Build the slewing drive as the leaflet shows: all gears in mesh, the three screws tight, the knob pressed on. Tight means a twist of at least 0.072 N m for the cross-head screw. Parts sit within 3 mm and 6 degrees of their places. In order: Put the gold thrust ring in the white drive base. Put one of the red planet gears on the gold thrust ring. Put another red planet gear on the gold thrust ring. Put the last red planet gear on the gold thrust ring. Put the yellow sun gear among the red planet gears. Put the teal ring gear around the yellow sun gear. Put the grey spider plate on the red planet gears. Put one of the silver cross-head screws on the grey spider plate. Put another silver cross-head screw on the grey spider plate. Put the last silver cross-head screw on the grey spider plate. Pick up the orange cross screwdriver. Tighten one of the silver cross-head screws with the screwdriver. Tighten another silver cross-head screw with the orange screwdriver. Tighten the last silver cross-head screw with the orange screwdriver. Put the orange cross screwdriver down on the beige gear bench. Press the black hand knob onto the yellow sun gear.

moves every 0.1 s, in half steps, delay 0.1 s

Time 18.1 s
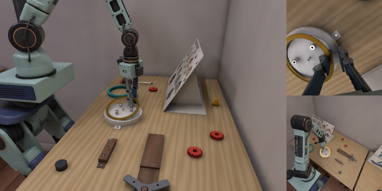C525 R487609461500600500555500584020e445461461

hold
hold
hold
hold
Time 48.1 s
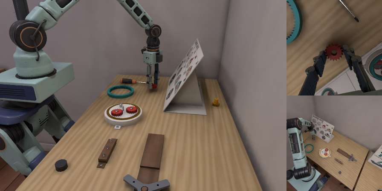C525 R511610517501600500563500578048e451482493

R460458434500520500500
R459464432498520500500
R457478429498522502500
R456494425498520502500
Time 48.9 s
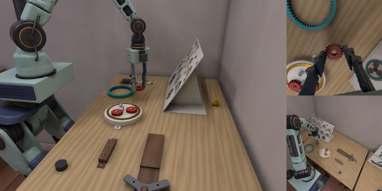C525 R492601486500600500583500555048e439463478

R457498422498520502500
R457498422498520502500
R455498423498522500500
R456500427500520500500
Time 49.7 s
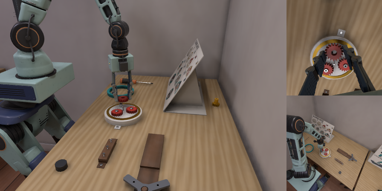C525 R476602458500600500594500534048e434455464

hold
R497502496
R500500500
hold
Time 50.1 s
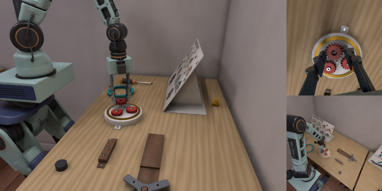C525 R474604456500600500594500534048e435455463

hold
R500502500
R498502500
R498504500
hold
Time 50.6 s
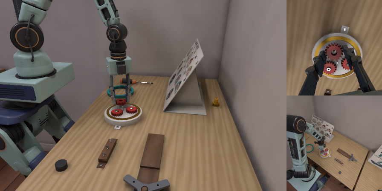C525 R474604456500600500594501534048e435455463

R500504498
R500504498
R500504500
R500504500
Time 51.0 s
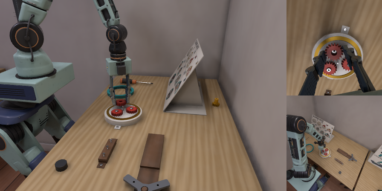C525 R474605456500600500594500534048e436456463

R500506498
R500506498
R500506498
R500508498
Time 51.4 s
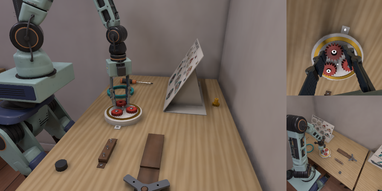C525 R474606456500600500594500534048e437456463

R500508498
R500508498
R500508498
R500508498
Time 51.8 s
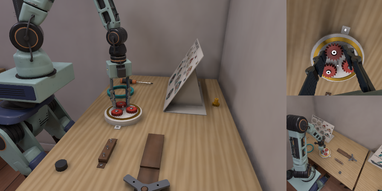C525 R474608456500600500594500534048e438457463

R500508498
R500506498
R500504498
hold
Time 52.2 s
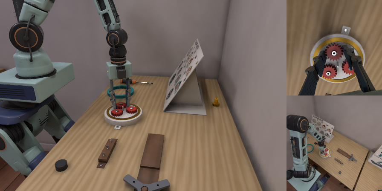C525 R474609456500600500594500534048e440458463

hold
R500504498500500500515
R500504498500500500510
hold
hold
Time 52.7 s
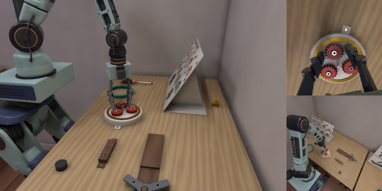C525 R474609456500600500594500534062e440458463

hold
hold
hold
R500486500
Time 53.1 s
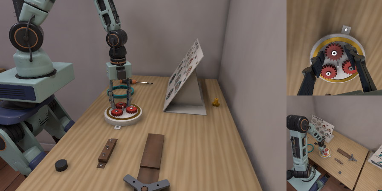C525 R474609456500600500594500534058e440458463

R500472500e471486509
R498466500
R504468497500502500474
R526472475507510503500
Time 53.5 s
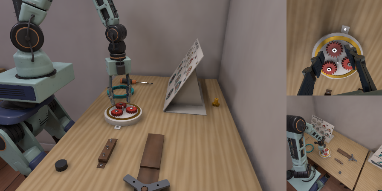C525 R474604456500600500594500534058e435456464

R546474453515520505500
R556476441517526505500
R561476442517526505500
R570482451521526502500
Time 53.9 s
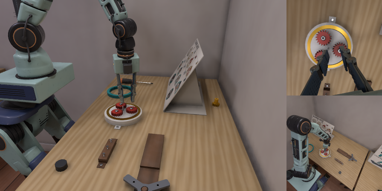C525 R484598446498599510598500519033e437455456

R582490459522528500500
R586494460522528498500
R588494460522526498500
R588494460524526498500
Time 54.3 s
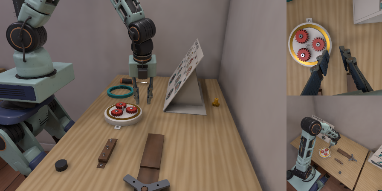C525 R501595436501596527600499499032e448462447

R588496460524528498500
R588496460522528496500
R589496462522528496500
R586500478519524494500
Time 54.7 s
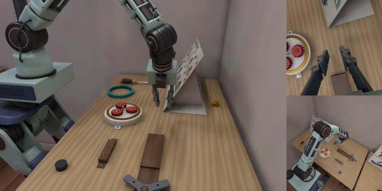C525 R521594428509590542598500478032e458472436

R580506496517520493500
R577506508515516493500
R579506508515516493500
R578506506515518491500
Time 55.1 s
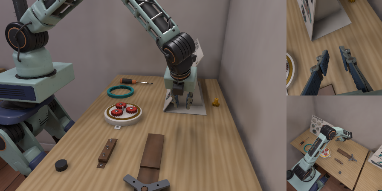C525 R539595426518584552594501465032e465483428

R576506504515518491500
R576504506513516492500
R577508508513516494500
R565512525509512494500
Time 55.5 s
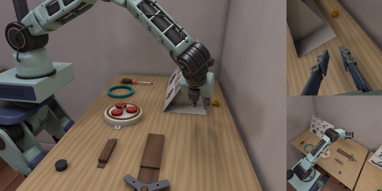C525 R556596427529577557589501454032e470493423

R550516542505508495500
R544516551503506495500e517524525
R543518549504506497500
R545518547502506498500
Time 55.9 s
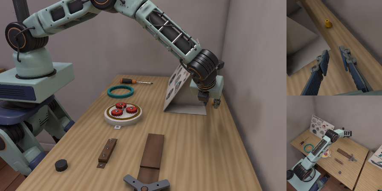C525 R567599436534573559586501450032e475502424

R543518547502506498500
R543518547502504498500
R543516545504504497500
R527510528
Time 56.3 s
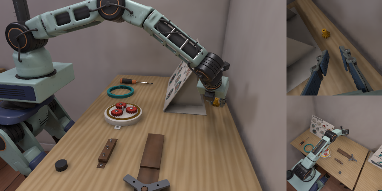C525 R577603446536572559585501447032e478509429

hold
hold
hold
R503506518
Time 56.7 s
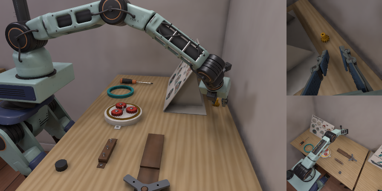C525 R579604448538571560584501446032e480513430

R504510536
R506514544
R505514540
R505516540
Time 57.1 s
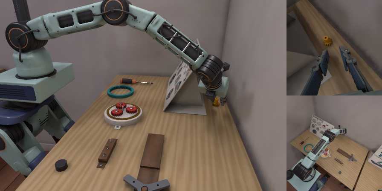C525 R580606456538571560584501446032e480513433

R505516540
R506514542
R505512540
R502508524
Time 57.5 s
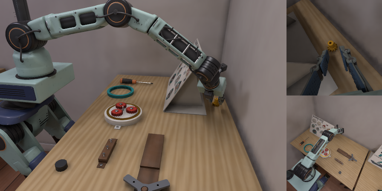C525 R582609465537571560584501446032e481515437

hold
hold
hold
R503502504500500500497
R506502509
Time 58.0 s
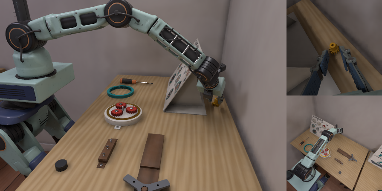C525 R582610467538571560584501446032e481515438

R508504513
R508504511
R506504511
R508502511
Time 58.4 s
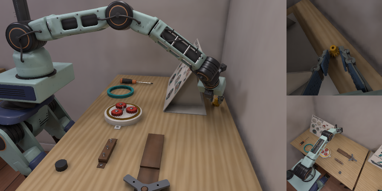C525 R583611469537571560584501446029e482518440

R506504511
R506504511
hold
hold
